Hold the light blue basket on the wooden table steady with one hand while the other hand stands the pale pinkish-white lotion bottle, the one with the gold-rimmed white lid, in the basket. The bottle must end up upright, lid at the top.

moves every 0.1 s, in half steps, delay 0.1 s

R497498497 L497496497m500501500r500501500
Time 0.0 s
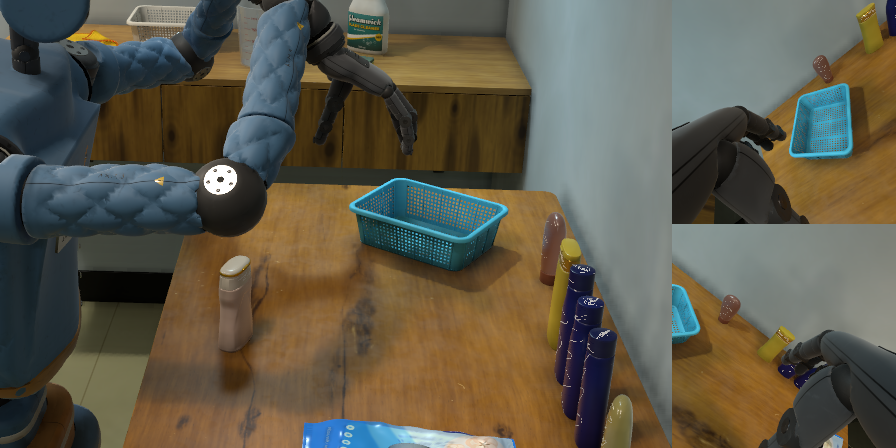C525 R514631616500600500600500499096t517487622i529606624m506607625r482607621e470628556 L489636713500600500400500501096t517513622i529394623m506393625r482393621e436644758

L494500483t500495502i499506501m500506500r501506500e501498501
L491508460497504500500t500489502i499511501m500512500r501512500e499486501
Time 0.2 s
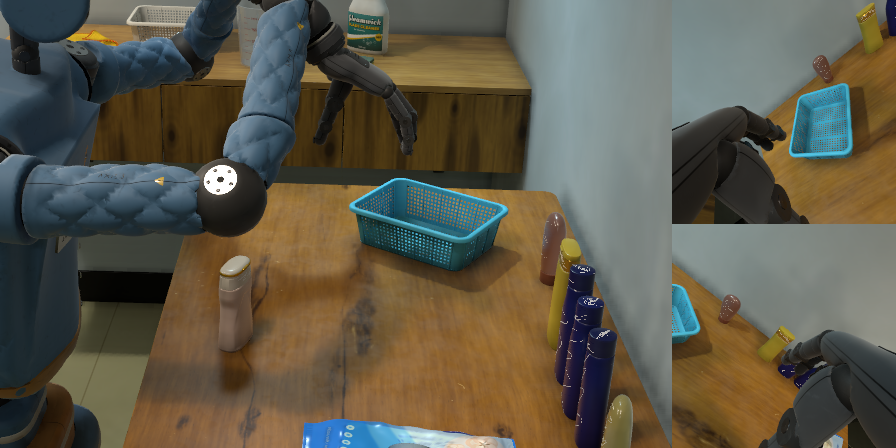C525 R514631616500600500600500499096t517487622i529606624m506607625r482607621e471628556 L488636713500600500400500501096t517513622i529394624m506394625r482394621e436644758

L488514435493508501500i499508501m500512500r501512500e500482503
L484520414490508502500i500505500m500505500r500505500e508478497
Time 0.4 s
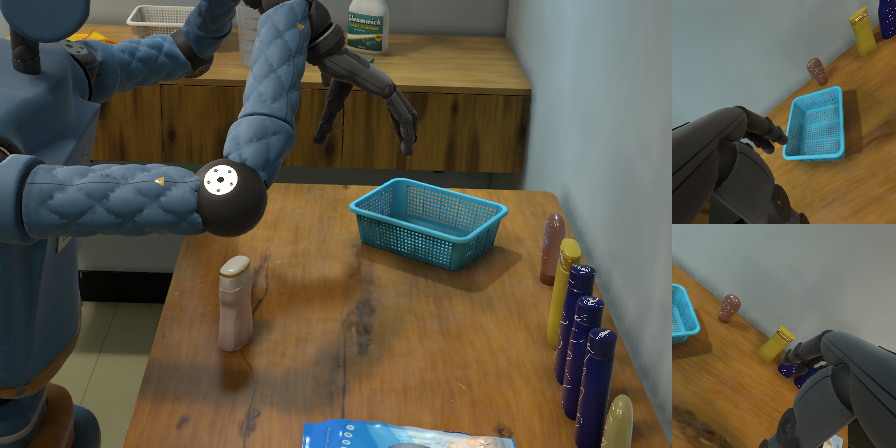C525 R514631616500600500600500499096t517487622i529606624m506607625r482607621e471629556 L488638707500600498400500503087t517506624i528403625m506401625r483402621e436643759

L481524403487508502500t500497500i500504500m500504500r500504500e515476490
R499496499 L481524400487510502500t500497500e524480484
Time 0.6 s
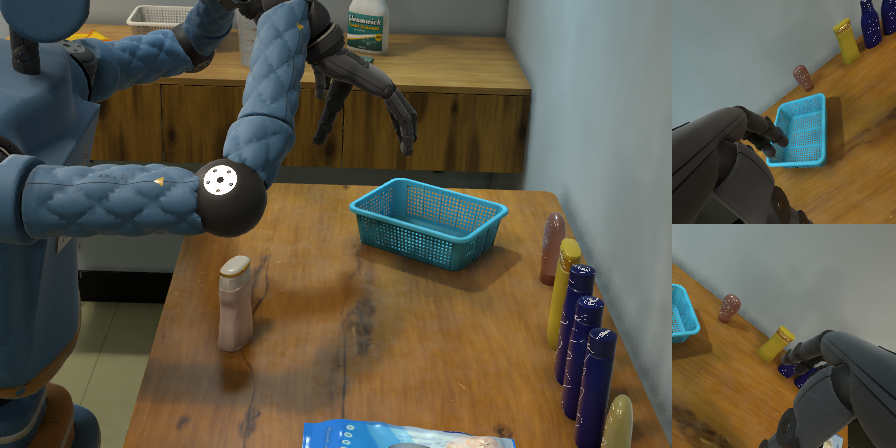C525 R514631616500600500600500499096t517487622i529606624m506607625r482607621e471629556 L486640700499600496400499505081t517502624i528404625m506405625r483405621e436640759

L481524400487510502500i500501500m500502500e537496474
L482526401489510503500t500487501i500507501m500505500e549510461
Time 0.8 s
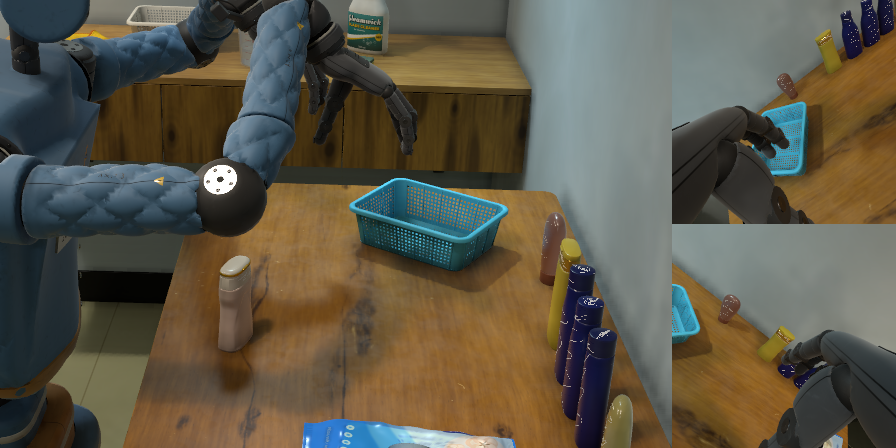C525 R514631616500600500600500499096t517487622i529606624m506607625r482607621e471628556 L484644686498599490400499509077t517500624i528407625m506407625r483407621e439637757

L482524401489510503500t500499500i500502500m500501500
L481524400489510500500t500492500i500506500m500503500
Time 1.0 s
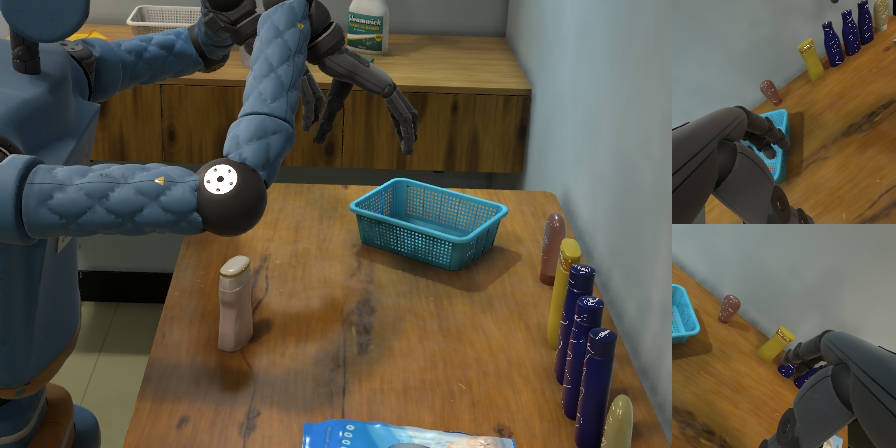C525 R514631616500600500600500499096t517487622i529606624m506607625r482607621e471628556 L482647676496599486401498513069t517495625i528410625m506409625r483407621e444638753

L482524401489510500500t500506499i500497499m500498500
L482524401487510502500
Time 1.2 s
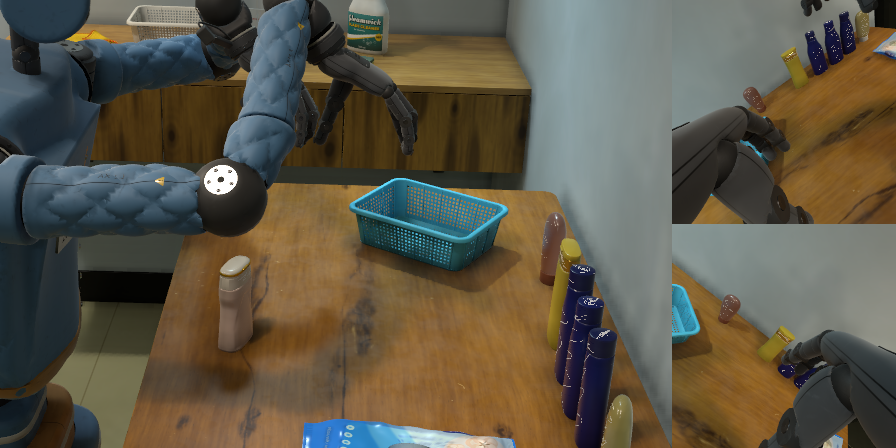C525 R514631616500600500600500499096t517487622i529606624m506607625r482607621e471628556 L480650664495598482401498517066t517493624i527412625m506409625r483407621e450640747

L482524401489510503500t500506499
L482526401489510503500
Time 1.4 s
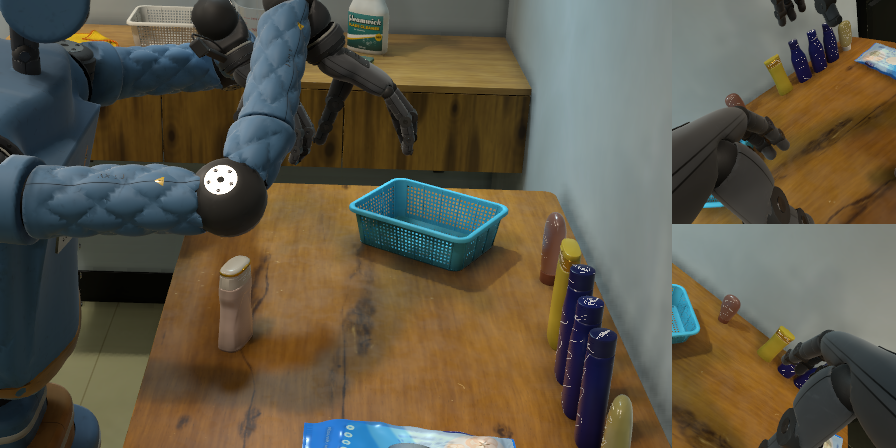C525 R514631616500600500600500499096t517487622i529606624m506607625r482607621e471628556 L479652654493597478402498521073t517498624i528409624m506408625r483407621e456642740

L482526401487508502500
L481524403489508500500
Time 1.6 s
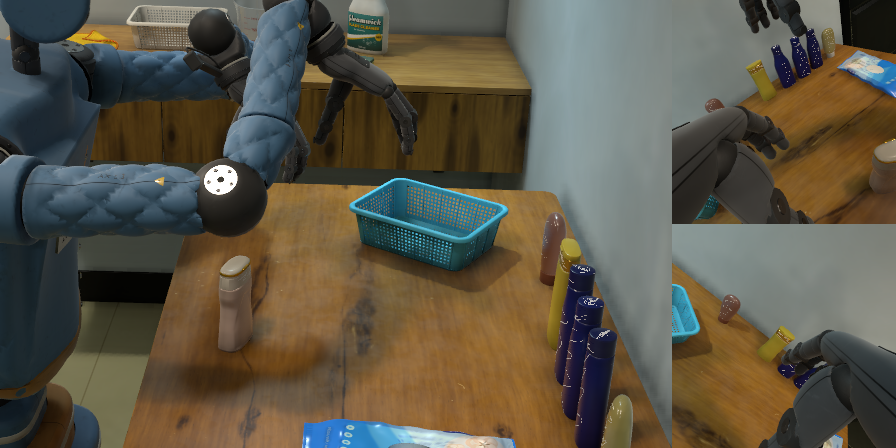C525 R514631616500600500600500499096t517487622i529606624m506607625r482607621e471628556 L477655645492597476403498524074t517499623i528408624m506408625r483407621e461645732

L481524403489510500500
L482526401487510502500
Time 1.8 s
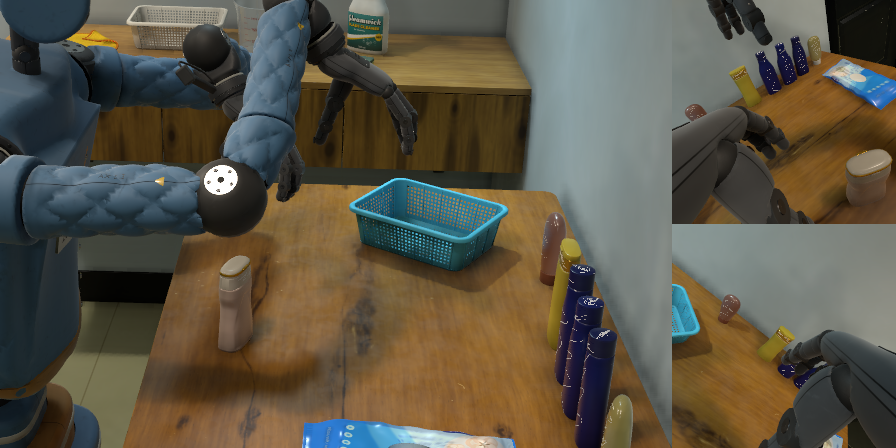C525 R514631616500600500600500499096t517487622i529606624m506607625r482607621e471628556 L475659632490595471404499528075t517499623i528408624m506408625r483407621e465647724

L482526404489508503500e516524432
L482524410490508502500
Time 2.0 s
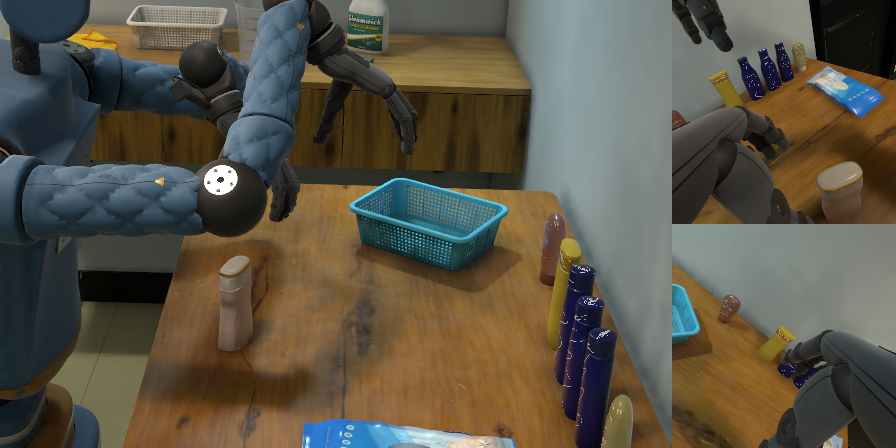C525 R514631616500600500600500499096t517487622i529606624m506607625r482607621e471628556 L473662621488594467405499531075t517499623i528408624m506408625r483407621e467650716

L485518427492508500500
L490512448492506500500
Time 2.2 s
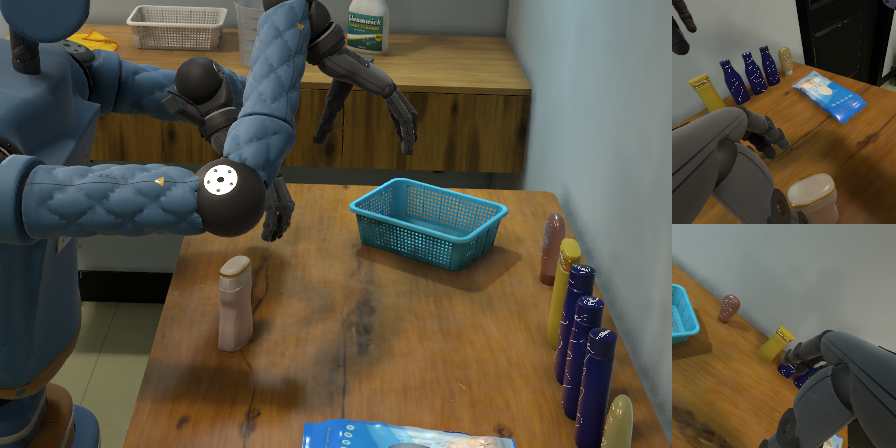C525 R514631616500600500600500499096t517487622i529606624m506607625r482607621e470628556 L471664611486592465406499534075t517499623i528408624m506408625r483407621e469652708

L494506472
L496500490
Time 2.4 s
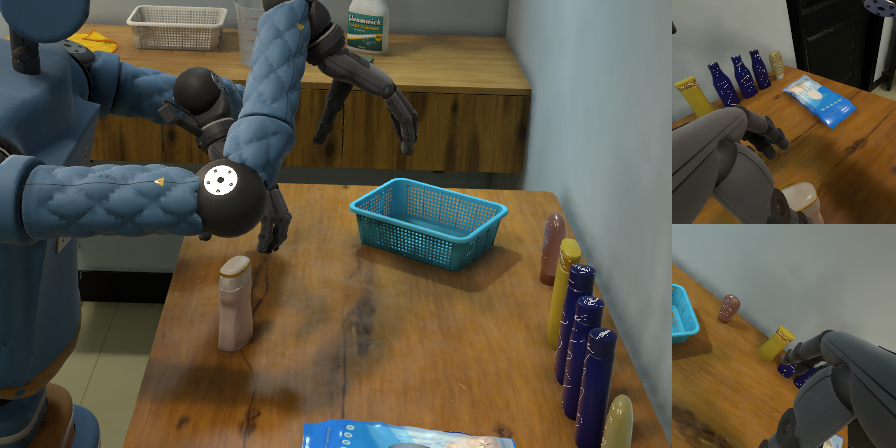C525 R514631616500600500600500499096t517487622i529606624m506607625r482607621e471628556 L470666606485592462407500536075t517499623i528408624m506408625r483407621e469654703

L499498499
hold
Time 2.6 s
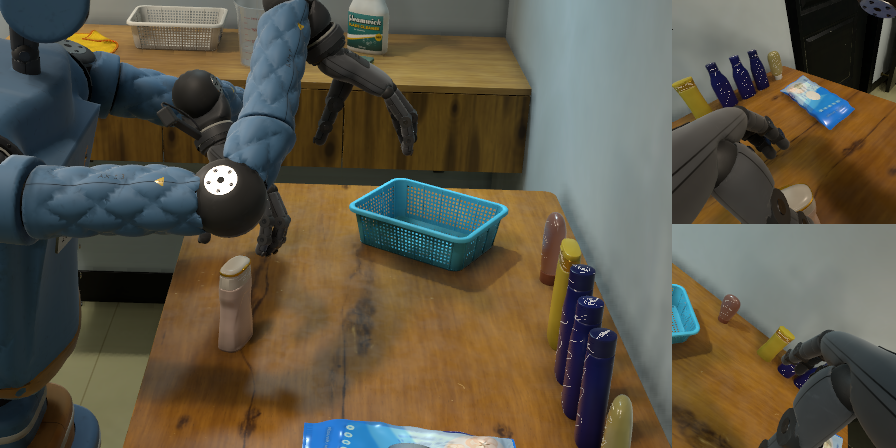C525 R514631616500600500600500499096t517487622i529606624m506607625r482607621e471628556 L470666605485591462407500536075t517499623i528408624m506408625r483407621e469655702

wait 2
L497496500
L496494501
hold
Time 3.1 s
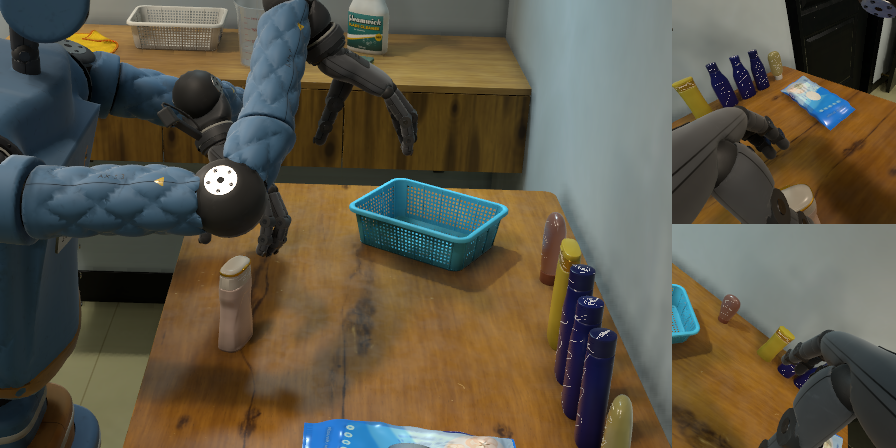C525 R514631616500600500600500499096t517487622i529606624m506607625r482607621e470628556 L470666605485591462407500536075t517499623i528408624m506408625r483407621e469655702

hold
L497500500
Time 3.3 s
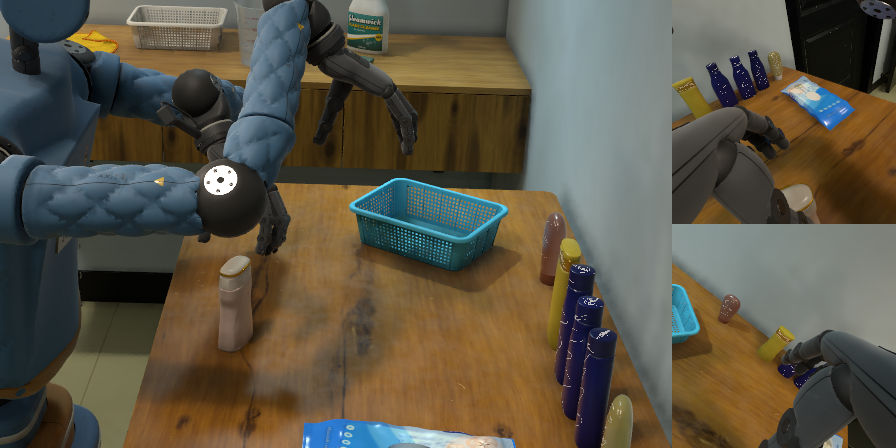C525 R514631616500600500600500499096t517487622i529606624m506607625r482607621e470628556 L470666605485591462407500536075t517499623i528408624m506408625r483407621e469655702

L497520500500502500500
L497544500500504500500
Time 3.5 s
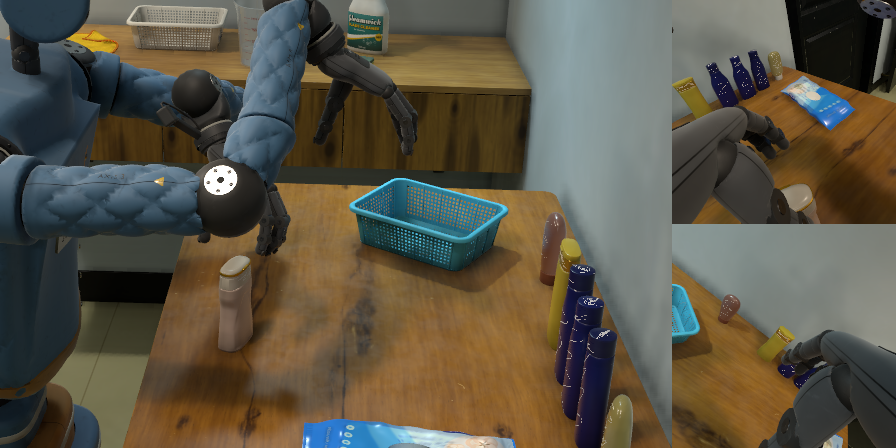C525 R514631616500600500600500499096t517487622i529606624m506607625r482607621e470628556 L470666605485591462407500536075t517499623i528408624m506408625r483407621e469655702

L499566501500506500500
L500576500
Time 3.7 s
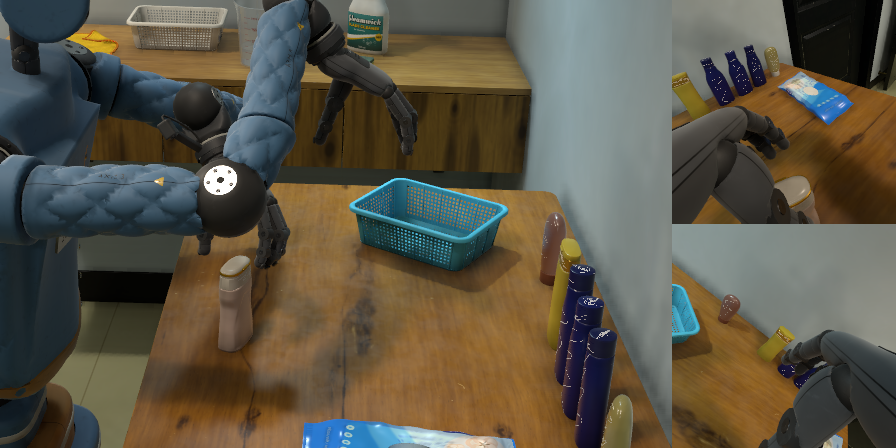C525 R514631616500600500600500499096t517487622i529606624m506607625r482607621e470628556 L470672605485591462408500538075t517499623i528408624m506408625r483407621e468658704

L499564501e483534517
L497542500
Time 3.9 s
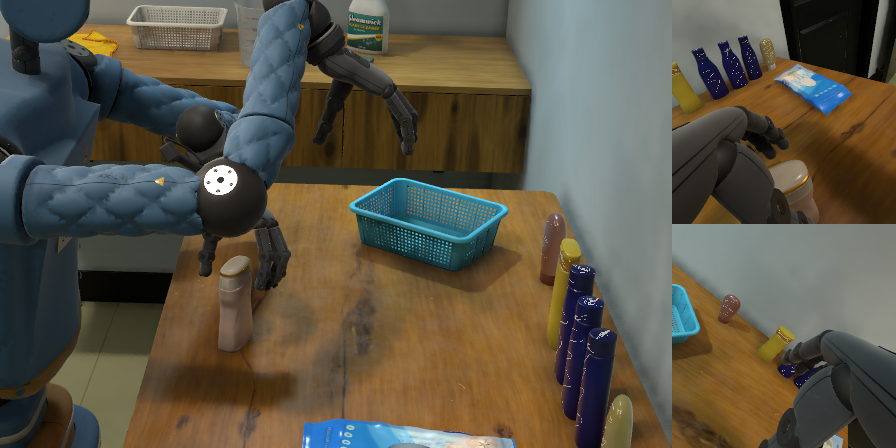C525 R514631616500600500600500499096t517487622i529606624m506607625r482607621e471628556 L470681605484591463408500539075t517499623i528408624m506408625r483407621e466664706

L497518500
L497504500
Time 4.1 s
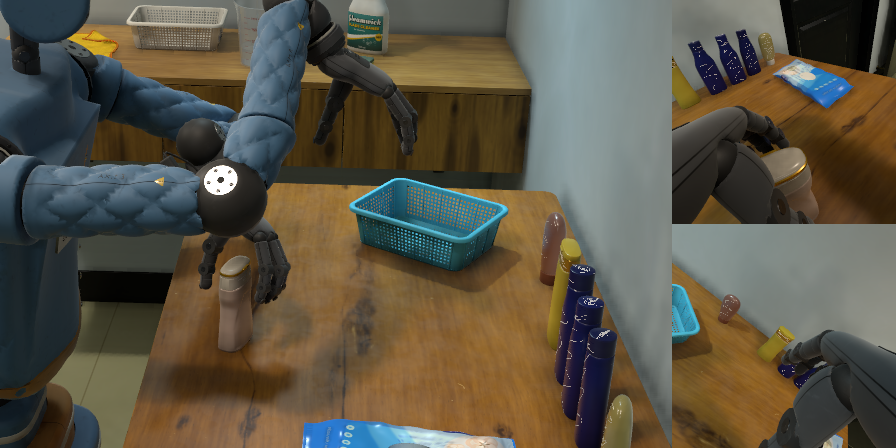C525 R514631616500600500600500499096t517487622i529606624m506607625r482607621e471628556 L470685605484591463408500539075t517499623i528408624m506408625r483407621e464666707

hold
hold
Rt500502501i500498501m500497500r500497500 Lt500496500i500504500m500503500r500503500
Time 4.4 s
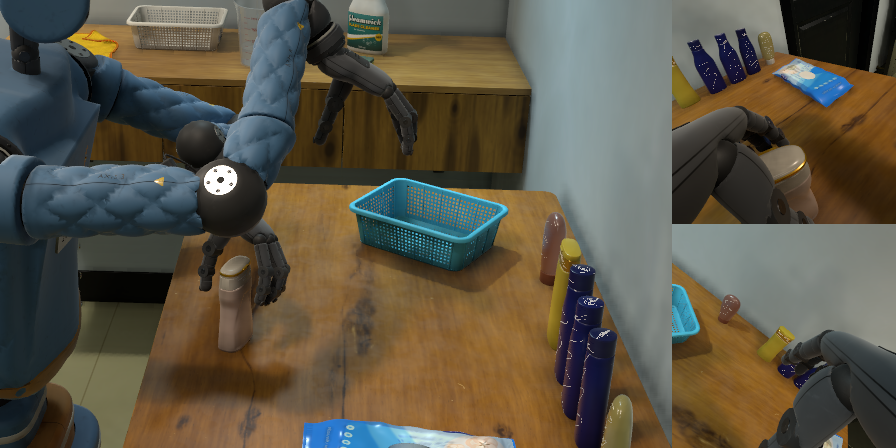C525 R514631616500600500600500499096t517487622i529606624m506607625r482607621e471628556 L470685605484591463408500539075t517499623i528408624m506408625r483407621e464666707

Rt500508502i499492501m500492500r501492500 Lt500490500i499510500m500508500r501508500
Rt500511501i499489501m500488500r501488500 Lt500487500i499513500m500512500r501512500
Rt500510501i499489500m500488500r501489500 Lt500487500i499513500m500512500r501512500
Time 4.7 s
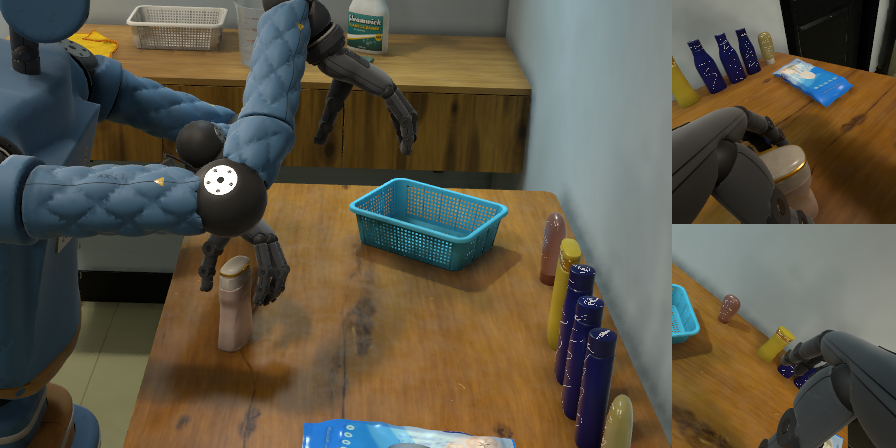C525 R514631616500600500600500499096t517488622i529605624m506605625r482605621e471628556 L470685605484591463408500539072t517498623i528410624m506409625r483409621e464666707

Rt500512500i499489500m500488500r501488500 Lt500488500i499512500m500512500r501512500
Rt500512500i499488500m500488500r501488500 Lt500490500i499512500m500512500r501512500
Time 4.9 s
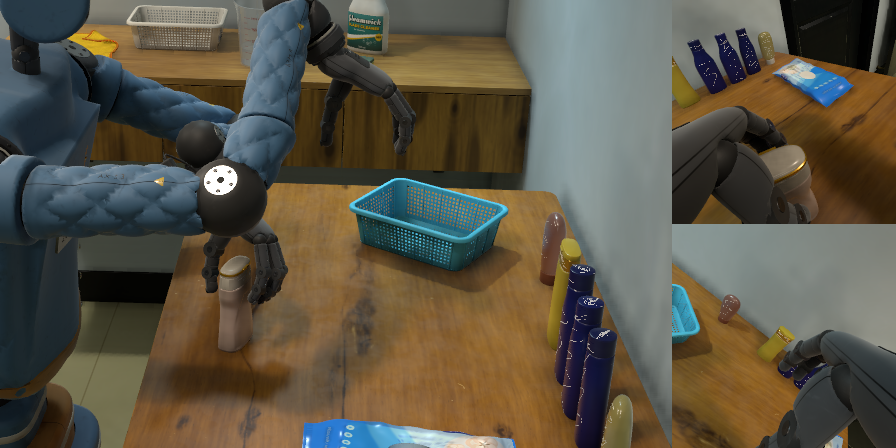C525 R514631616500600500600500499084t517496624i528596625m506597625r483597621e471628556 L470685605484591463408500539055t517489623i527419624m506417625r484417621e464666707

Rt500512500i499488500m500488500r501488500 Lt500491500i499510500m500512500r501512500
Rt500503500i500498500m500499500r501494500 Lt500491500i500504500m500505500r500505500
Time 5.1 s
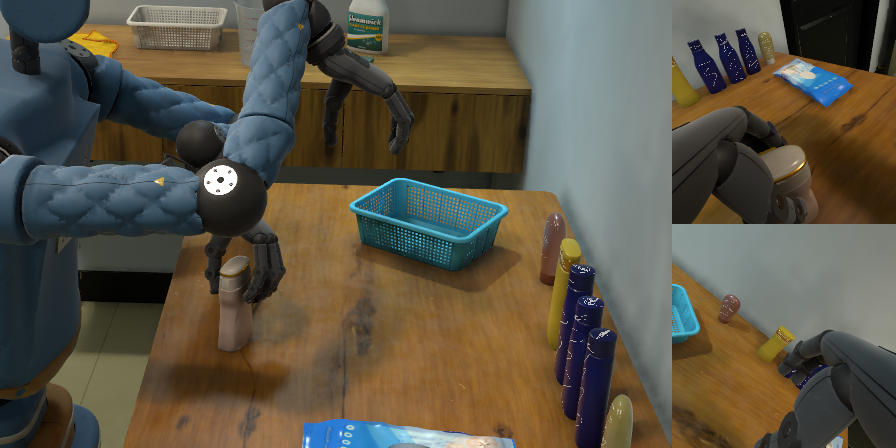C525 R514631616500600500600500499067t517505624i527588625m506588625r484588621e471628556 L470685605484591463408500539038t517481623i526428624m506426625r485426621e464666707

Rt500512500i500494500m500497500r500496500 Lt500503500i500499500m500505500r500505500
Rt500502500i500498500m500497500 Lt501491498i500505499m500502499r500504500
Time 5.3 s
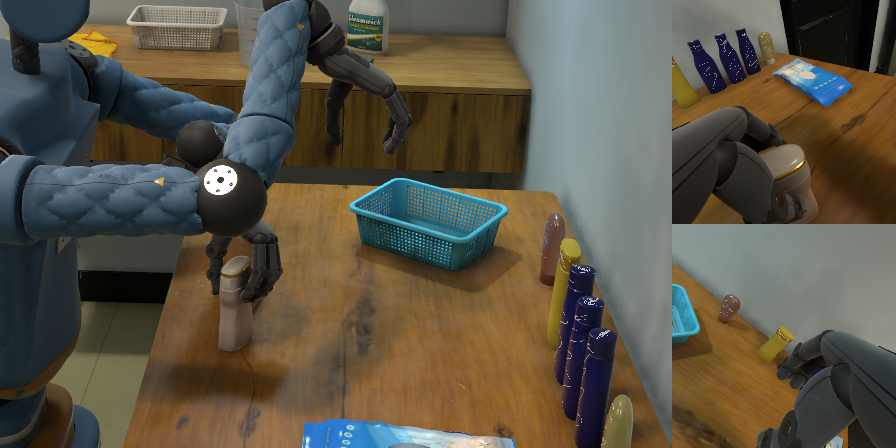C525 R514631616500600500600500499056t517510624i527582625m506583625r484582621e471628556 L470685605484591463408500539032t517479624i526431625m506431625r486432621e464666707

Rt500503500 Lt502480495i499513497m500506498
Rt500508499i500494500m500495500 Lt503470491i499517495m500507497
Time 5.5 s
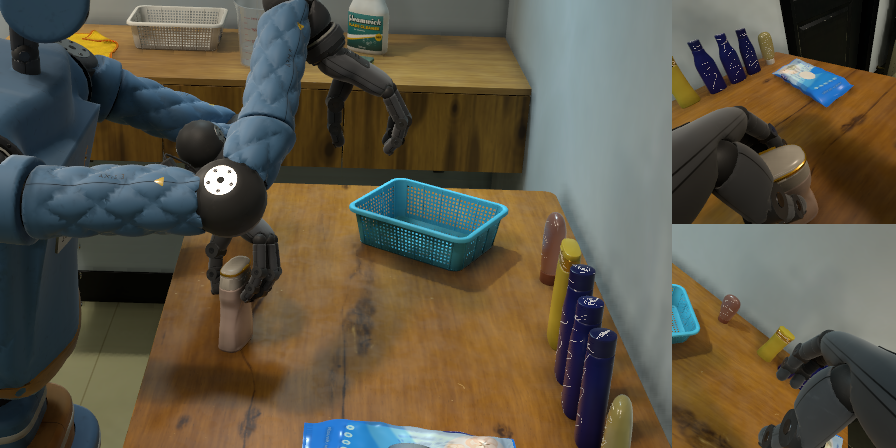C525 R514631616500600500600500499050t517515624i527580625m506583625r484581621e471628556 L470685605484591463408500539033t517480624i526431625m506431625r486434621e464666707

Rt500499500i500499500m500499500 L497494500r500505498
Rt500499500i500501500 L499476501t502470491i499518495m500510497
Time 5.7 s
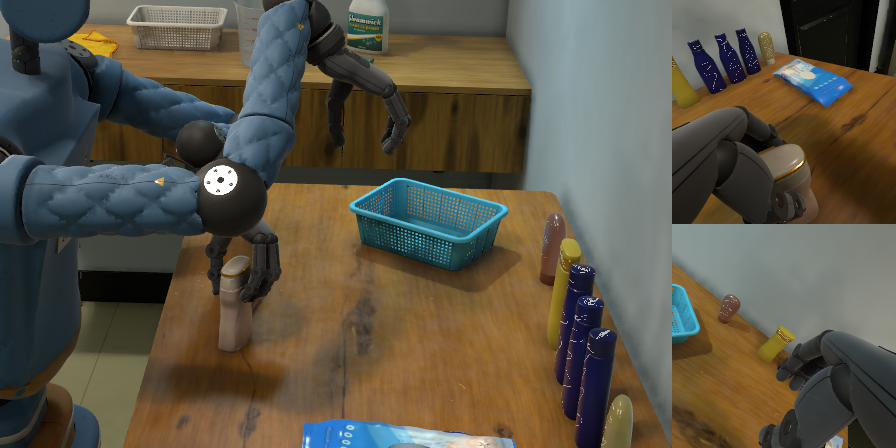C525 R514631616500600500600500499050t517514624i527580625m506580625r484581621e471628556 L470685605484591463408500539030t517478623i525432625m506431625r486434621e464666707

L499452501
Rt500498500 L504428507
